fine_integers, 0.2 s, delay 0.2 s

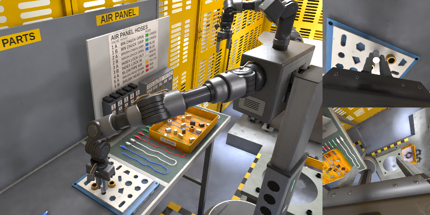R 565 -385 367, 0 0 -100, 0 -100 0, 110. L 361 756 61, 0 0 -100, 94 34 0, 19. Base. Camera -390 1188 936, 60 -62 -50, -71 -70 2
56491,-38515,36651,31409,1,-7,11000,36148,75637,6097,18034,25716,-43,1864,0,0,0

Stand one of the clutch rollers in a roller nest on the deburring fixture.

56426,-38609,36646,31413,1,2,11000,36158,75610,5761,18030,25729,10,0,-9,3,-3
